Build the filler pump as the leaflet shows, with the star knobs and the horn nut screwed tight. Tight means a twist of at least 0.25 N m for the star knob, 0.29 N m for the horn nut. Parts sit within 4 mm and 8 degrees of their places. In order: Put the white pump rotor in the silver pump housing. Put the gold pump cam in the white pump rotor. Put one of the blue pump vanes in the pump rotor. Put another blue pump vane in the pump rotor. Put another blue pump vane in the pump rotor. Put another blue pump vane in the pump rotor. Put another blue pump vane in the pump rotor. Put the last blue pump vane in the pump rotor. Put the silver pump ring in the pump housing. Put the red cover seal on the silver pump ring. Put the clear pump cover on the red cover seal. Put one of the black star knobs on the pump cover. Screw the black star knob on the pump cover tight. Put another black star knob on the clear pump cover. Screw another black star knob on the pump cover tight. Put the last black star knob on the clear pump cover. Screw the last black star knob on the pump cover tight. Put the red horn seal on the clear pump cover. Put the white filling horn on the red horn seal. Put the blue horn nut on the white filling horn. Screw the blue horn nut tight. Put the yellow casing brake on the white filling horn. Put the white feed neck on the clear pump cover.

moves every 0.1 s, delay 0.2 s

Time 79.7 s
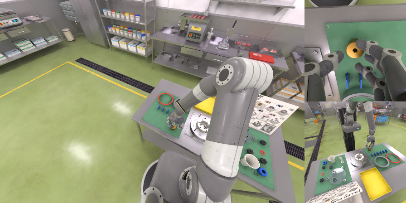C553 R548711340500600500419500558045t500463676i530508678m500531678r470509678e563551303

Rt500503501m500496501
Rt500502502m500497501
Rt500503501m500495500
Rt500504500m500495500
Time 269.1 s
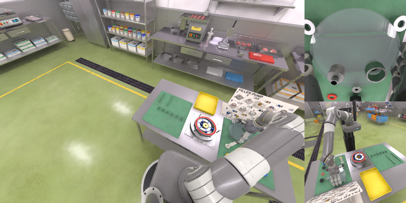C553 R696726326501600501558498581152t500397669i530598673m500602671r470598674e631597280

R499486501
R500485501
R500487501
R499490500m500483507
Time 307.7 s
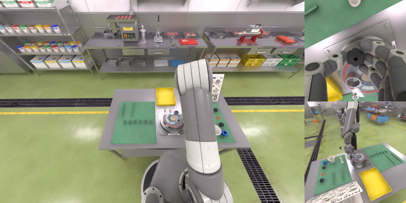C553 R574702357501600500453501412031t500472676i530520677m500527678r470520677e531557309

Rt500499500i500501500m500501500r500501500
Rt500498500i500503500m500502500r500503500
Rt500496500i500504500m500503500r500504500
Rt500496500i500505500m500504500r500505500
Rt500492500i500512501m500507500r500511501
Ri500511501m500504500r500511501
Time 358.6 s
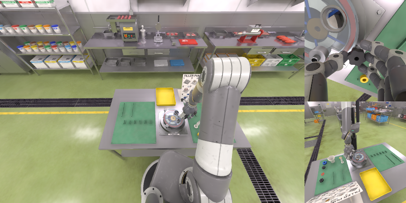C553 R573703355500600500592500538034t500474676i530518676m500532679r470518676e549552306

Rm500483496
hold
hold
hold
hold
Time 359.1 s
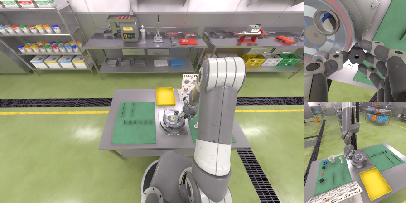C553 R573703355500600499596500529033t500474676i530518676m500531679r470518676e548552306

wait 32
Rt500509497m500486496
Rt500504499m500494499
Rt500499500m500501500
Rt500498500i500502500m500502500r500502500
Rt500497500i500504500m500503500r500504500
Rt500497500i500505500m500503500r500505500
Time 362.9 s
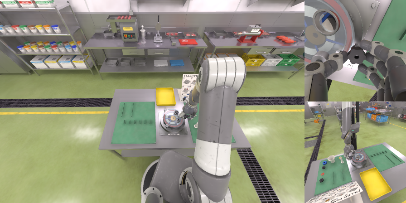C553 R573703355500600500596500529037t500472676i530518676m500532679r470518676e548552306

Rt500491499i500514501m500508499r500513501
Rt500491499i500513501m500505499r500513501
Rt500494499i500510501m500500499r500510501
Rt500498500i500505501m500497500r500505501
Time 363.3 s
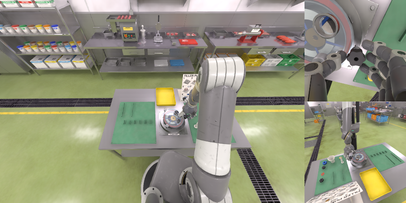C553 R573703356500600500596500528049t500466676i530528677m500538679r470527677e548552306

Rm500497500r500503501
hold
Ri500501500
hold
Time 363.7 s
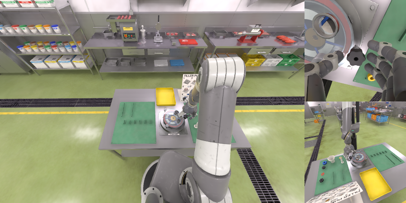C553 R573703356500600500596500528051t500462676i530535678m500536678r470535678e548552306

hold
R500500500500484500500
R500501499500468500500
R501501499500462500500
R501500500500464500500
R500500501500478500500
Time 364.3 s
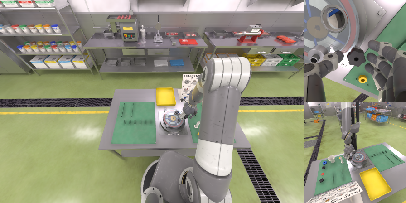C553 R573703355500600500578500562051t500462676i530535678m500536678r470535678e552552305

R500500500500493500500
hold
hold
Rt500504500i500496500m500496500r500496500
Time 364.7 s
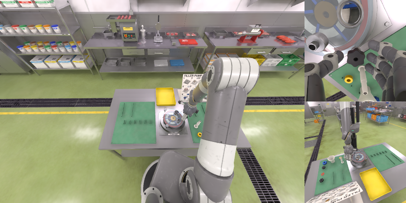C553 R573703355500600500564500577051t500462676i530535678m500536678r470535678e555552305

Rt500511500i500488500m500488500r500488500
Rt500511500i500488500m500488500r500488500
Rt500504500i500499500m500498500r500499500
Rt500504499i500500499m500498499r500500499
Rt500511496i500496498m500493497r500496498
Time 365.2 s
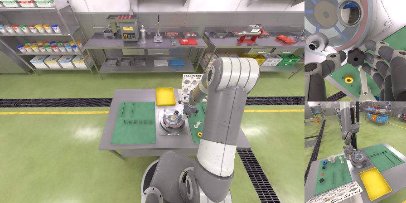C553 R573703355500600500564500577034t500471676i530525678m500528679r470525678e555552305

Rt500520492i500490497m500488496r500489497
Rt500520492i500491497m500487496r500490497
R500499501t500520493i500491498m500483496r500491498
Ri500494499m500482495r500494499
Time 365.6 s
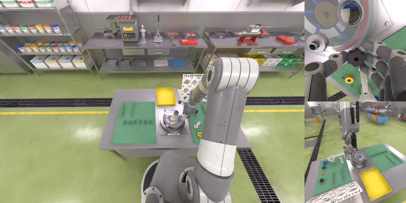C553 R573704355500600500564500577030t500475674i530519675m500529678r470518675e555552305

Rt500519493m500481495
Ri500498500m500480495
Rt500516494m500481495
Rt500514496i500501501m500482496r500502501
R501499502500503500500t500513496i500502501m500483496
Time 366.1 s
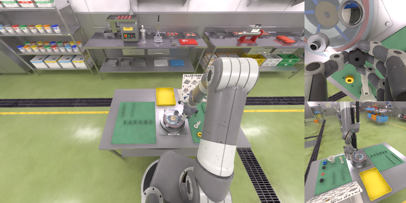C553 R573703355500600500564500577030t500476674i530513674m500530678r470512674e555552305

R501499502500505500500t500512496i500503501m500484496r500503501
R501500502500506500500t500511496m500485496
R501500501500507500500t500510497i500503501m500486497r500503501
Rt500509497
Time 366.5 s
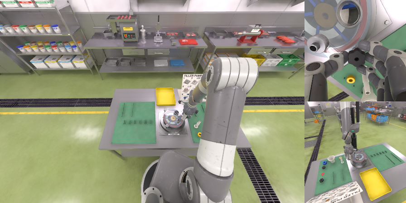C553 R573703355500600500569500573030t500475675i530515675m500529679r470515675e554552305

hold
hold
R501500502500504501500t500509497
R500500502500507501500
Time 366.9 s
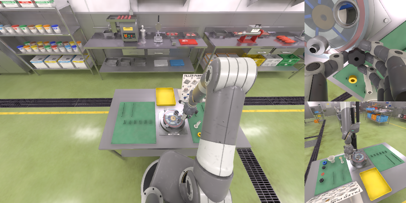C553 R573703355500600500571500571031t500475675i530517676m500529679r470517676e554552305

R500500501500508500500
R500500501500508500500
hold
R501500501500503500500
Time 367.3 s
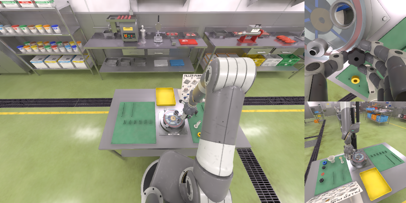C553 R573703355500600500577500564031t500474675i530517676m500529679r470517676e553552305

hold
hold
R500500501500504500500
R500500501500507500500
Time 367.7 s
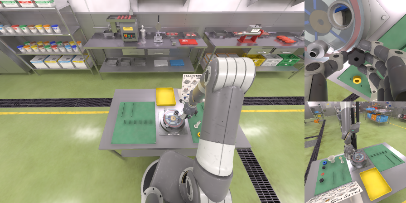C553 R573703355500600500578500562031t500474675i530517676m500529679r470517676e553552305

R501500501500508500500
R501500501500508500500
hold
hold
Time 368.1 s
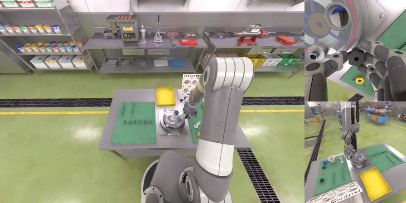C553 R573703355500600500583500555032t500474675i530517676m500529679r470517676e552552305

R500500501500505500500
R500500501500508500500
R500500501500509500500
R501500501500508500500
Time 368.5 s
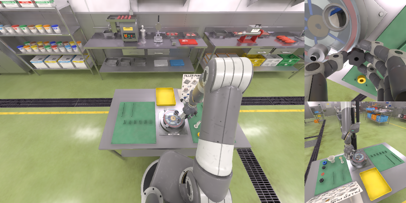C553 R573703355499600500586500551032t500474675i530517676m500530679r470517676e551552305

R501500501500506500500
hold
hold
Rt500506498m500493498
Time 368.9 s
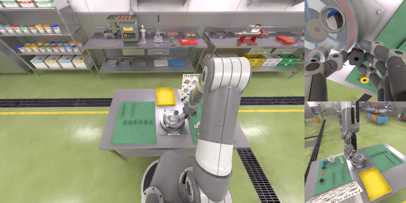C553 R573703355500600500589500546033t500473675i530517676m500530679r470517676e551552305

Rt500501500m500499500
Rt500499500i500502500m500501500r500502500
Rt500497500i500503500m500502500r500503500
Rt500497500i500505500m500503500r500505500
Rt500492500i500512501m500507499r500512501
R500500500t500489500i500515502r500515502
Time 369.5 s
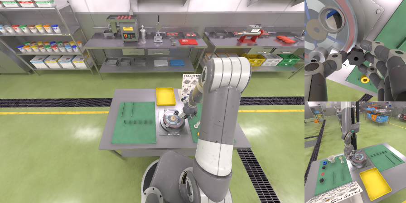C553 R573703355499600500589500545039t500470676i530519676m500532680r470519676e551552306

Rt500491500m500503499r500512502
Rt500497500i500507501m500500499r500508501
Ri500504500
Rm500499500
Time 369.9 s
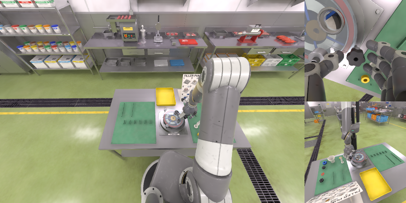C553 R573703356500600500590500544054t500461676i530534678m500538679r470534678e550552305

hold
hold
R500491500500499500500
R500482500500497500500
R502476500500495500500
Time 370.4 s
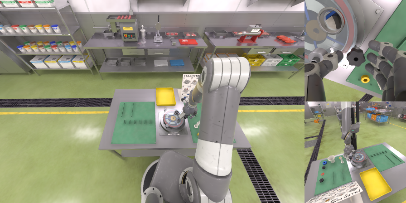C553 R573703356500600500590500544052t500461676i530536678m500537678r470536678e551552305

R507475499499493500500
R513480499499489500500
R518487498500486500500
R522494498500484500500
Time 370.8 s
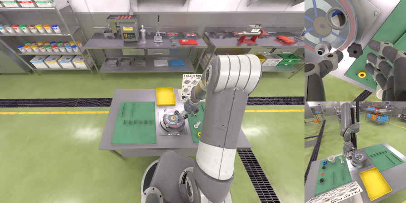C553 R575692355500600500585500553052t500461676i530536678m500537678r470536678e551546298

R525497498500482500500
R527499499500482500500
R527499499500482500500
R527500499500482500500
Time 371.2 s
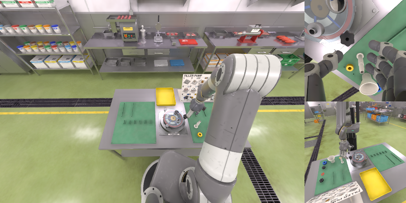C553 R585690354500600500569500573052t500461676i530536678m500537678r470536678e559545297

R526500499500482500500
R526500499500483500500
R526500498500483500500
R526499499500482500500
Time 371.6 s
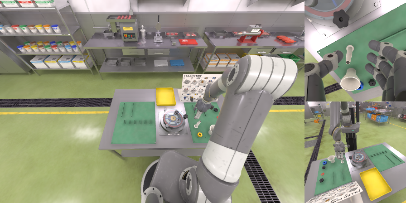C553 R597690354500600500546500589052t500461676i530537678m500537678r470536678e567547296

R526498499500482500500
R527498500500482500500
R528499499500482499500
R527499499500482500500
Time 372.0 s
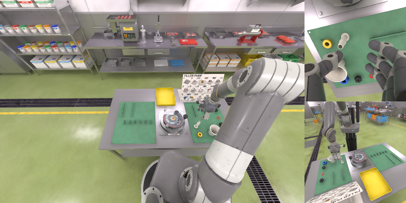C553 R609689353499600500520500598052t500461676i530537678m500537678r470536678e576549295

R527499498500483500500
R527498498500483500500
R527498498500482500500
R526500498500482500500
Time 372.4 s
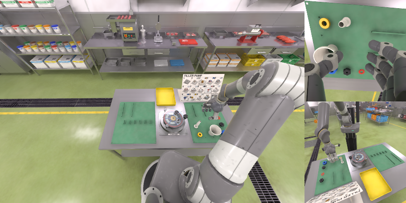C553 R621689352500600500492500600052t500461676i530537678m500537678r470536678e584551293

R527502498500482500500
R527505497501482499500
R527508496501483500500
R527509495500483500500
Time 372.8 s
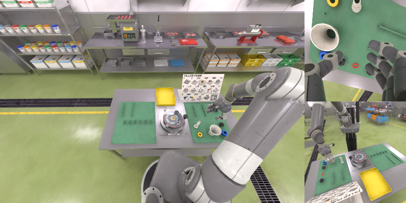C553 R633689351500600499464500593052t500461676i530537678m500537678r470536678e592555291

R528510494500482500500
R529511494500482500500
R529511493500482499500
R528511493501482499500
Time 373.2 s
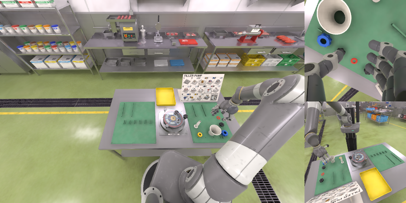C553 R646693349499600499440500580052t500461676i530537678m500537678r470536678e602561290

R528511494501483500500
R525514495500483500500
R521519495500484500500
R513524498500486499500
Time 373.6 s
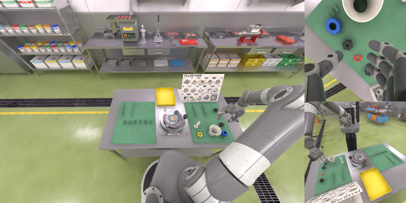C553 R658698346500600500421500561052t500461676i530537678m500537678r470536678e610568288

R506526499500489499500
R502525500501492499500
R500520500501494500500
R499511500
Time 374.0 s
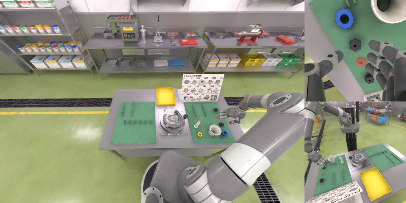C553 R664709345500600499410500544052t500461676i530537678m500537678r470536678e616576288

hold
hold
hold
R500504499
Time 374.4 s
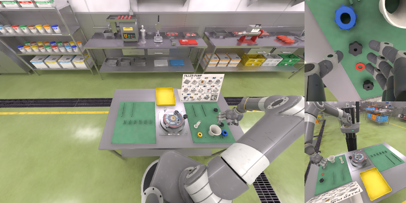C553 R663713346500600500408500540052t500461676i530537678m500537678r470536678e617578289

R500508499
R500512500e500507506
R500515501
R499517500
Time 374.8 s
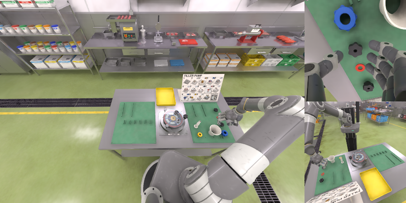C553 R663716345500600500408500540052t500461676i530537678m500537678r470536678e617580290

R500517499
R500513499
R499509500
R500504500
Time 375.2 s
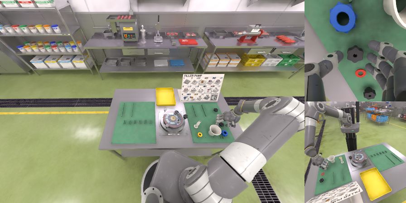C553 R663723345500600500408500540052t500461676i530537678m500537678r470536678e618584292

hold
hold
R500500500
Rt500504500i500496500m500495500r500496500
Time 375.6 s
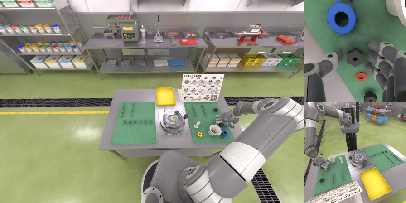C553 R663725345500600500408500540052t500461676i530537678m500537678r470536678e619585292

Rt500512500i500489500m500487500r500488500
Rt500512500i500489500m500487500r500488500
Rt500511500i500490500m500494500r500494500
Rt500500499i500496500r500495500
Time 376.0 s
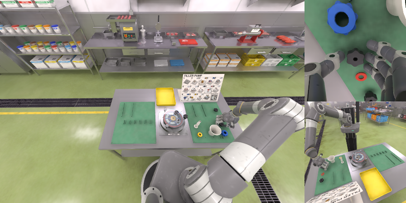C553 R663725345500600500408500540038t500467676i530530678m500529679r470529678e619585292

Rt500502499i500501500m500497499r500499500
Rt500504499i500501500m500494499r500498500
Rt500508498i500499499m500493498r500498499
hold
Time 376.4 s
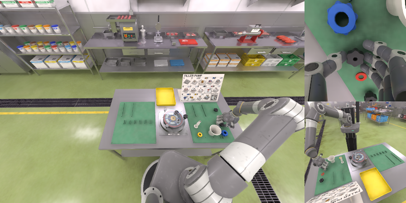C553 R663725345500600500408500540033t500471676i530525678m500527679r470524678e619585292

Rm500493498r500498499
Ri500499500
Rm500492498
hold
Rt500507498i500499500m500491498r500499500
Rt500509497i500498499m500490497r500498499
Rt500510497
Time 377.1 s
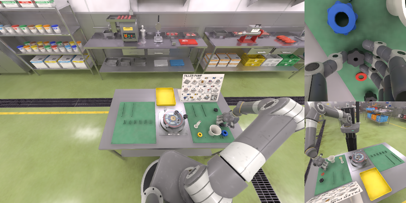C553 R663725345500600500408500540031t500472676i530523677m500528679r470521677e619585292

Ri500498500m500489497
Rr500499500
hold
hold
R500497500
